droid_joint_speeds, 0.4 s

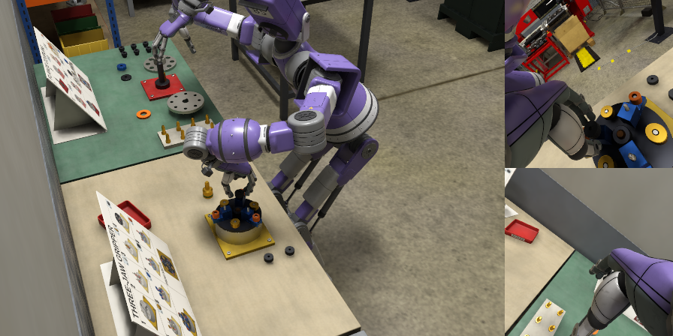R joints 132 48 -51 125 -94 115 -109, 422 -156 331, 0 0 -100, 100 0 0, 96, tips 15 -12 123, 21 106 124, 4 106 125, -13 107 122. L joints 140 55 -114 91 118 -114 -150, 425 324 120, 0 -1 -100, 99 -10 0, 32, tips 15 -23 124, 24 -70 125, 6 -70 125, -10 -40 66. Torso joints 359. Base. Camera 888 1447 1211, -32 -70 -64, -90 43 -2

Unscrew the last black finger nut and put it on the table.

[0.00, 0.00, 0.00, 0.00, 0.00, 0.00, 0.00, 0.00, 0.000, 0.000, 0.000, 0.000, 0.000, 0.000, 0.000, 0.000, 0.000, 0.000, 0.000, 0.000, 0.00, 0.00, 0.00, 0.00, -0.01, -0.01, 0.00, 0.70, 0.000, -0.005, 0.000, 0.000, 0.006, 0.000, 0.000, 0.005, 0.000, 0.000, 0.000, 0.000, 0.000, 0.000, 0.000, 0.000]
